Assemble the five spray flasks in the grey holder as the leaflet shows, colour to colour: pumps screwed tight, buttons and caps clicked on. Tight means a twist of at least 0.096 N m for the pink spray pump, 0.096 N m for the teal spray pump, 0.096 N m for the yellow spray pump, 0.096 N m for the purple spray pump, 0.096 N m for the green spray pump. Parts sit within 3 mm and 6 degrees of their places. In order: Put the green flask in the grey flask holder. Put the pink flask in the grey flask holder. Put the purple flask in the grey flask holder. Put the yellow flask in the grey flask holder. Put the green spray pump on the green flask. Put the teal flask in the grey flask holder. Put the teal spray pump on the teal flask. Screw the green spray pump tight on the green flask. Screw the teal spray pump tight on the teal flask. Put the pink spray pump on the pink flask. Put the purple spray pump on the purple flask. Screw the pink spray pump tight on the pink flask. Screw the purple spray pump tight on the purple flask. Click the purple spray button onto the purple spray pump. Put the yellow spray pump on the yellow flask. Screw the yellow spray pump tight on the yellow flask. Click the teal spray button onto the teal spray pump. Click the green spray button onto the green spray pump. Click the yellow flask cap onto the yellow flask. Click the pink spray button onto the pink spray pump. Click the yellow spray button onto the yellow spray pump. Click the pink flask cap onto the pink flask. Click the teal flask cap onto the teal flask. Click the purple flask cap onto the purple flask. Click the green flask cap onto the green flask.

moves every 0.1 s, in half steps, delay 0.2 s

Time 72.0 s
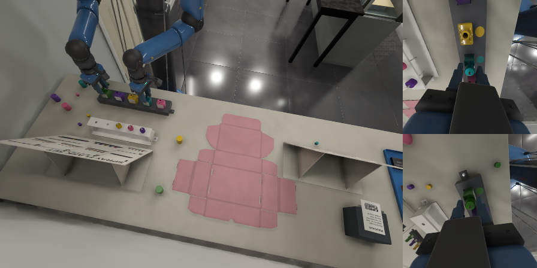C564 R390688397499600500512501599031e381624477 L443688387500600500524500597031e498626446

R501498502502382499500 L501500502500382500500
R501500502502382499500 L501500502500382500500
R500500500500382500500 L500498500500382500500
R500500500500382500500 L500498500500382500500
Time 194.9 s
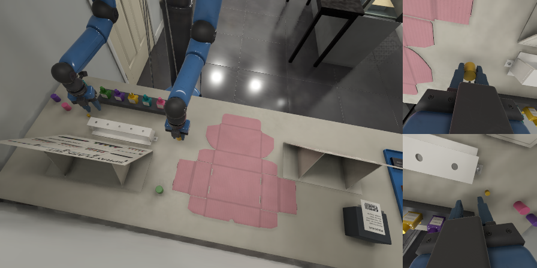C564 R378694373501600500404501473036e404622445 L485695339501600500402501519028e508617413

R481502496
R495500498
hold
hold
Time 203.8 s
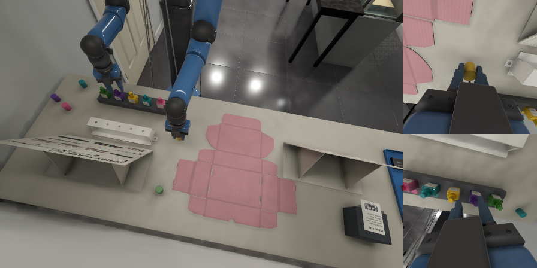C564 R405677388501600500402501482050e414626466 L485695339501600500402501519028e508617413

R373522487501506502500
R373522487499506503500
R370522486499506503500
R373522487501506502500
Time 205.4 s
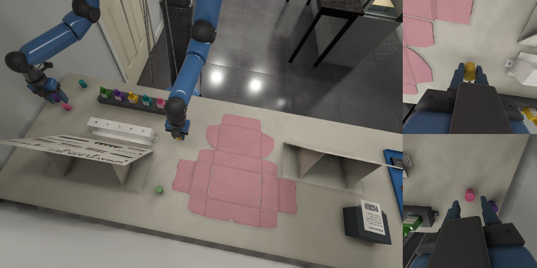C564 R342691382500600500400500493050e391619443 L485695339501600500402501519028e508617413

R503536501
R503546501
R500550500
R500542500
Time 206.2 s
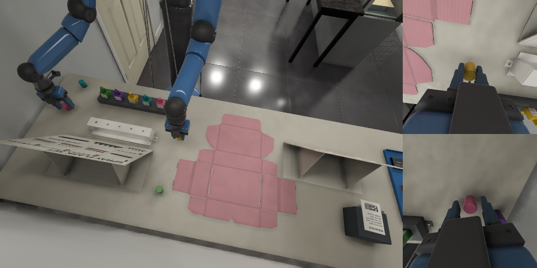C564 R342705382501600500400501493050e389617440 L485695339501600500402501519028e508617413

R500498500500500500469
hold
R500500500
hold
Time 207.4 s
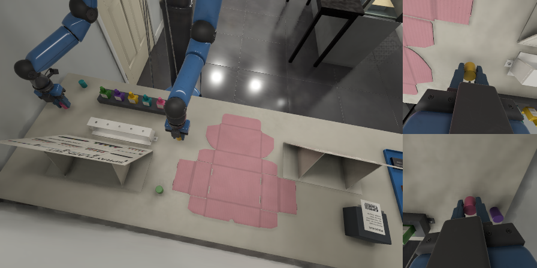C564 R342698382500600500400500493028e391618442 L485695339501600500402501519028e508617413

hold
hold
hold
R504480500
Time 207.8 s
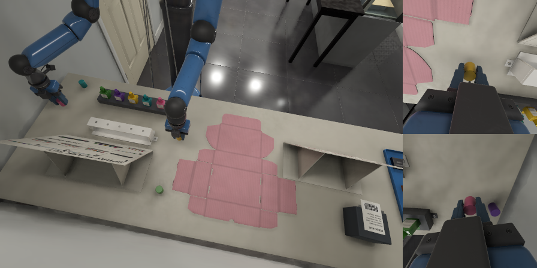C564 R342695382501600500400501493028e391618443 L485695339501600500402501519028e508617413

R513460501
R542448503
R572446502
R600460502
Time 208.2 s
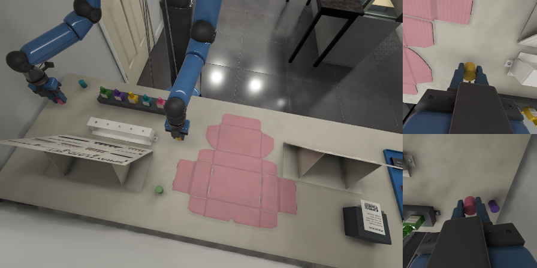C564 R346687382500600500400500493028e394620445 L485695339501600500402501519028e508617413

R617478502
R624488504
R624490504
R623492502
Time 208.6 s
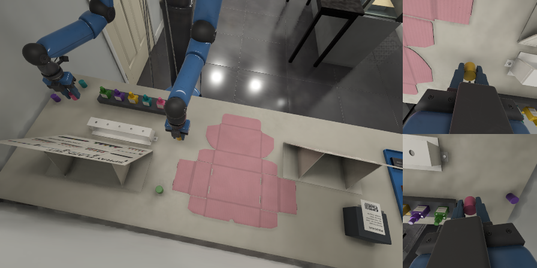C564 R370681382500600500400500493028e406624454 L485695339501600500402501519028e508617413

R621492503
R624492504
R624490504
R624490504
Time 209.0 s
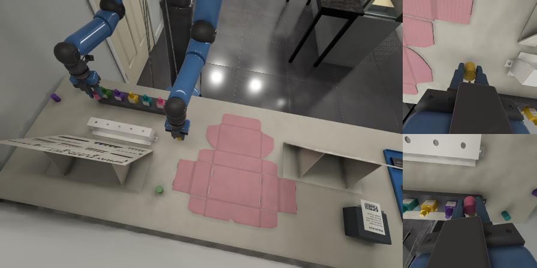C564 R396679383500600500400500493028e412626461 L485695339501600500402501519028e508617413

R623492502
R623492502
R625490503
R625490503
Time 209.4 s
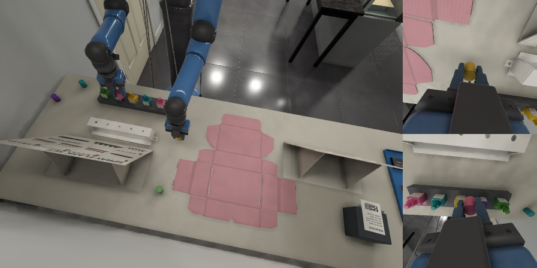C564 R419677383500600500400500493028e415626463 L485695339501600500402501519028e508617413

R623492502
R615496503
R602500504
R574506502
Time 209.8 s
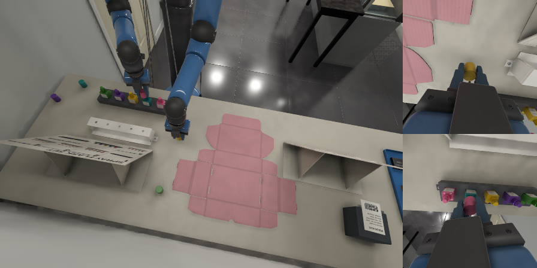C564 R449675384500600500400500493028e420625458 L485695339501600500402501519028e508617413

R545512500
R522510500
hold
hold
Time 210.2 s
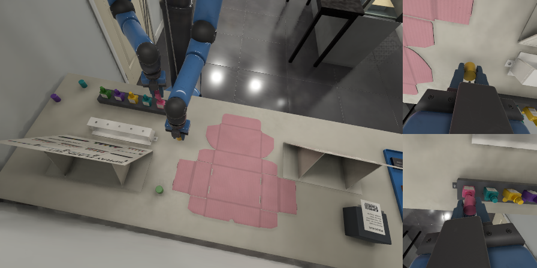C564 R460677384500600500400500493028e423624455 L485695339501600500402501519028e508617413

hold
hold
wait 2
R500502500
R500504500
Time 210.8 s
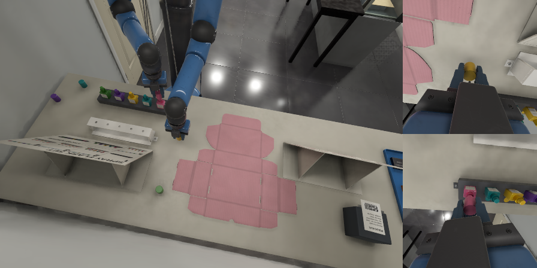C564 R460677384501600500400501493028e423624455 L485695339501600500402501519028e508617413

R503508501
R503512501
R500516500
R500518500
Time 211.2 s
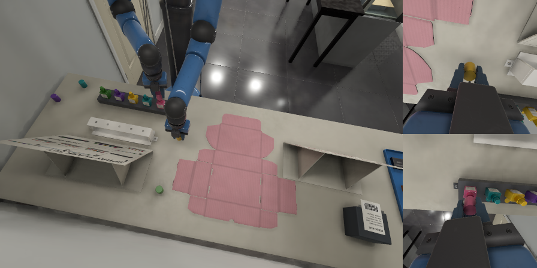C564 R460679384500600500400500493028e423624455 L485695339501600500402501519028e508617413

R498518501
R500514500
R500508500
hold
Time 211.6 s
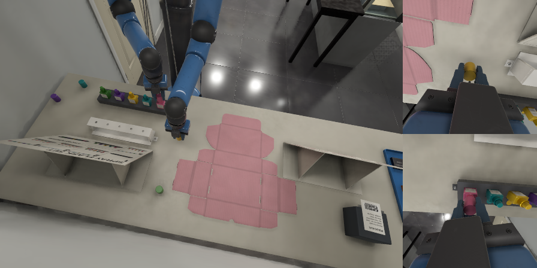C564 R460683384501600500400501493028e423624455 L485695339501600500402501519028e508617413

hold
R500510500
R500518500
R500516500
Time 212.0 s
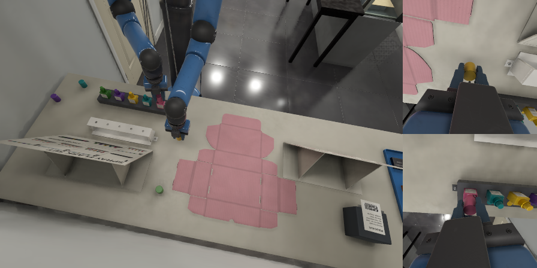C564 R460684384501600500400501493028e423624455 L485695339501600500402501519028e508617413

R500512500
R500512500
R501514502
R500514500
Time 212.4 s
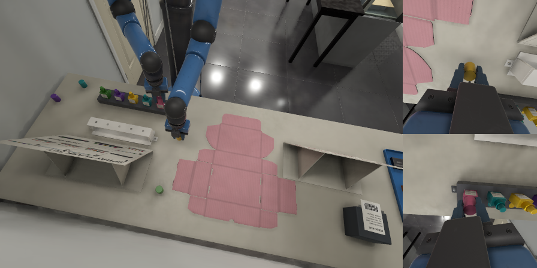C564 R460687384500600500400500493028e423624454 L485695339501600500402501519028e508617413

R500512500
R500508500
R500502500
R500496500
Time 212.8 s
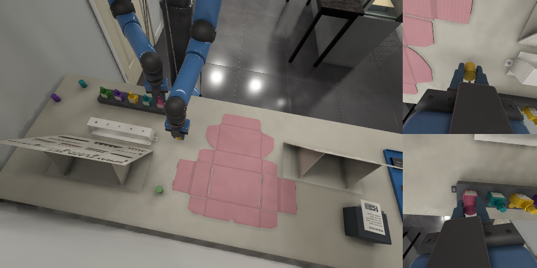C564 R460687384500600500400500493028e423624454 L485695339501600500402501519028e508617413

R501492502
R501492502
hold
hold
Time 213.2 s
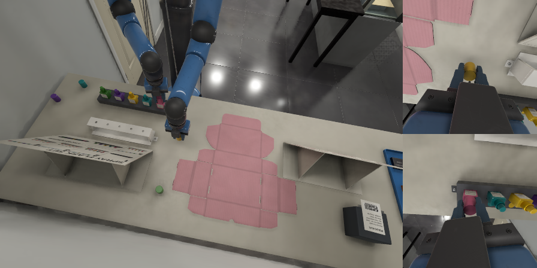C564 R460686384500600500400500493028e423624455 L485695339501600500402501519028e508617413

R500498500
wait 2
R500502500
R500506500500500500518
hold
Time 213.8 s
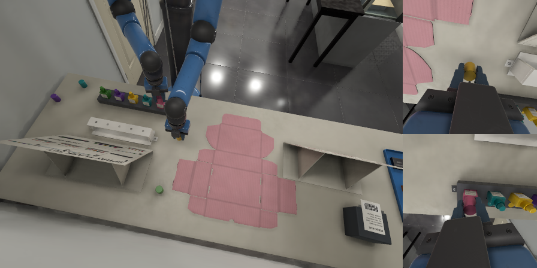C564 R460686384501600500400501493028e423624455 L485695339501600500402501519028e508617413

hold
hold
hold
hold
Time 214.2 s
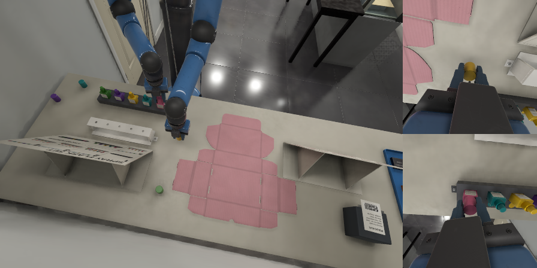C564 R460686383501600500400501493045e423624455 L485695339501600500402501519028e508617413

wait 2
R501478502
R496454501
R485432506500502500500
R466422511500504500504
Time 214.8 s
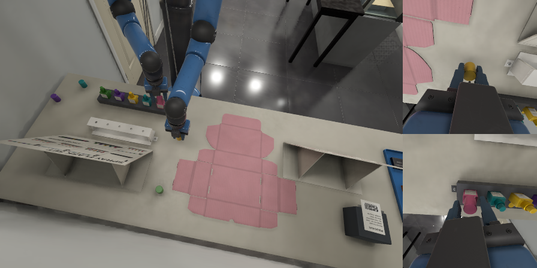C564 R460683384501600500400501493046e423624455 L485695339501600500402501519028e508617413

R435442521501504502500
R407474531501506502500
R388502537502508499500
R380520540502508499500
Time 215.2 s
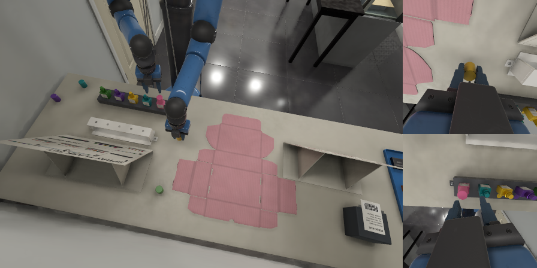C564 R450670387500600499400500495046e418626461 L485695339501600500402500519028e508617413

R378530540501508502500
R378532538499508503500
R378530538501508502500
R378530540501508502500
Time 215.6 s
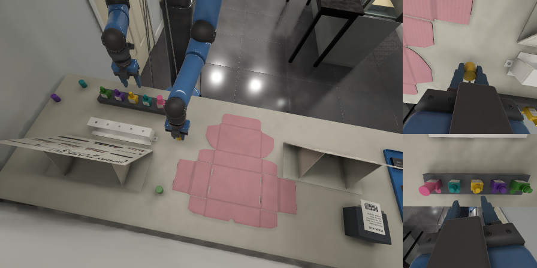C564 R424674395501600500400501501050e414626476 L485695339501600500402501519028e508617413

R378530540499508503500
R378530540501510504500
R378530538501510504500
R378530538501508502500
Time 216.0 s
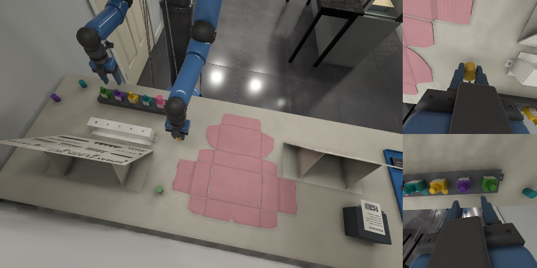C564 R398680404501600499400502508050e418626481 L485695339501600500402501519028e508617413

R376532541501508502500
R378530538501508502500
R388528537501508504500
R401524532501506504500
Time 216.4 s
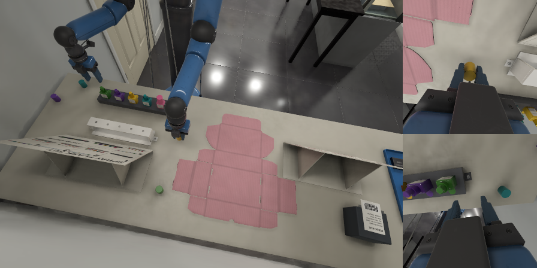C564 R372686413502600500401502514050e418626476 L485695339501600500402501519028e508617413

R428516524501504502500
R456510515
R479506508501502502500
hold
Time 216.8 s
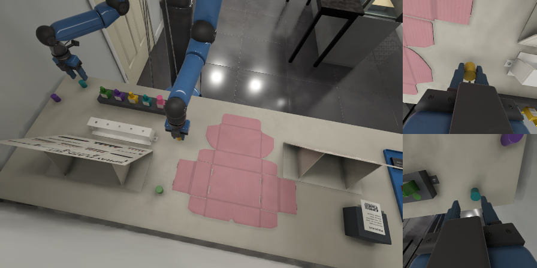C564 R353691419501600500402501518050e413626470 L485695339501600500402501519028e508617413

hold
hold
hold
R503518501
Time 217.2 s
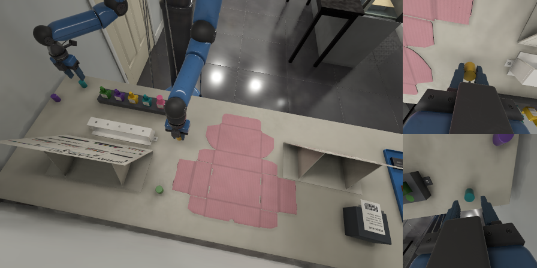C564 R352691419501600500402501519050e413626470 L485695339501600500402501519028e508617413

R503536501
R503546501
R500550500
R500542500
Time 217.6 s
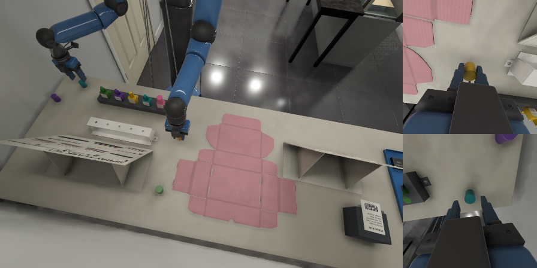C564 R352697419501600500402500519050e412626470 L485695339501600500402501519028e508617413

R500528500
hold
R500502500
hold
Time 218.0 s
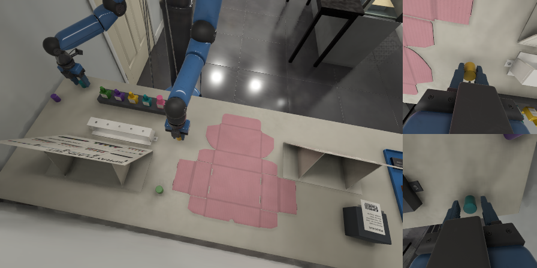C564 R352705419501600500402501519050e411626469 L485695339501600500402501519028e508617413

R503500501500500500469
hold
hold
hold
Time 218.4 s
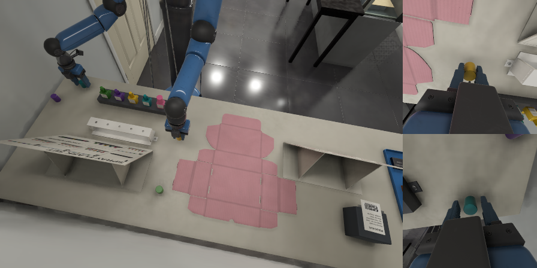C564 R352705419500600500402500519050e411626469 L485695339501600500402501519028e508617413

hold
hold
hold
hold
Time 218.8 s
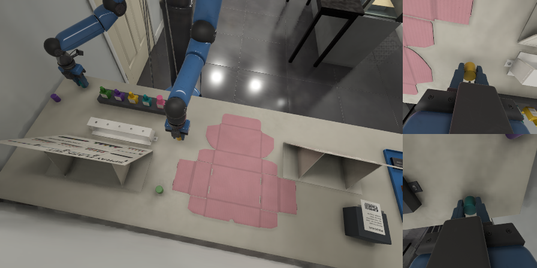C564 R352705419500600500402500519028e411626469 L485695339501600500402501519028e508617413

R500496500
R500480500
R500462500
R500456500
R500458500
R500474500
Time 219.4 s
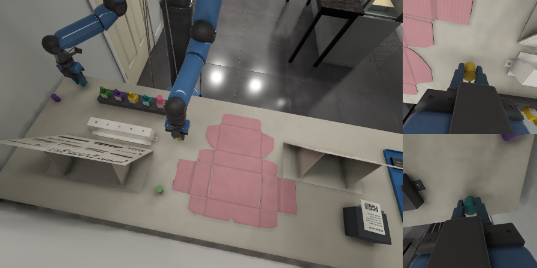C564 R352699419500600500402500519028e413626470 L485695339501600500402501519028e508617413

hold
hold
R504478499
R513456495
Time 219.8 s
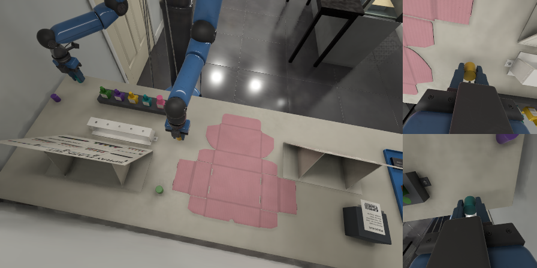C564 R352695419500600500402500519028e413626470 L485695339501600500402501519028e508617413

R544444485
R576442475
R603454467
R618472461
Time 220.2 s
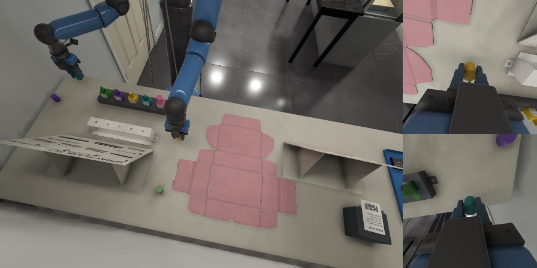C564 R359685417500600500402500519028e417626474 L485695339501600500402501519028e508617413

R622482460
R621484458
R623484457
R623482457
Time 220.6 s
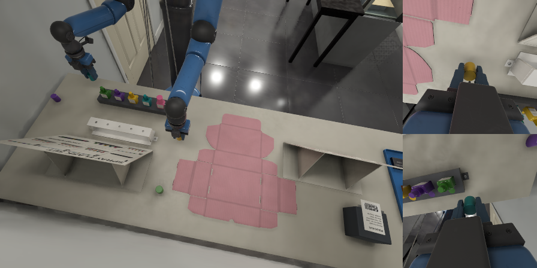C564 R384679408499600500402499519028e418626480 L485695339501600500402501519028e508617413

R623482457
R623482457
R624484459
R621486458
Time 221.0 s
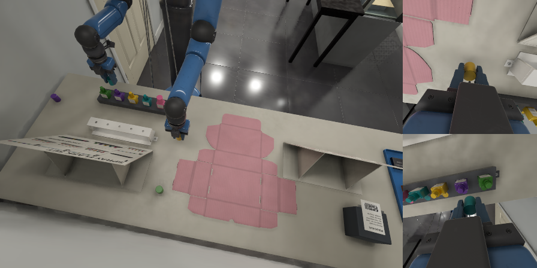C564 R410675399499600500402499519028e415626477 L485695339501600500402501519028e508617413

R615496460
R602506465
R568518476
R534526489
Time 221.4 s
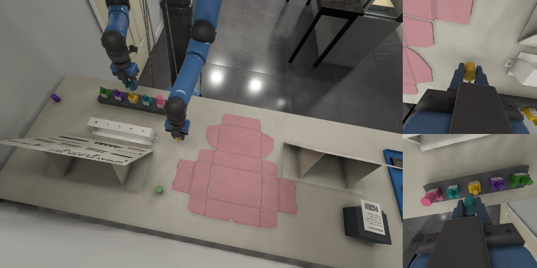C564 R435673390500600500402500519028e416626465 L485695339501600500402501519028e508617413

R514520497
hold
R500500500
hold
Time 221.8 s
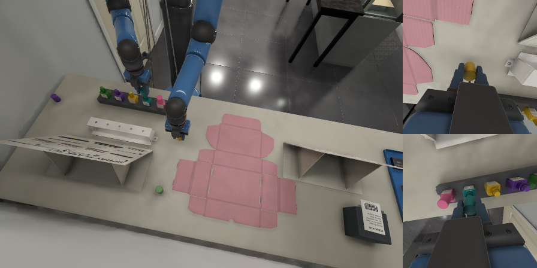C564 R442677387500600500402500519028e417626463 L485695339501600500402501519028e508617413

hold
hold
hold
R500502500
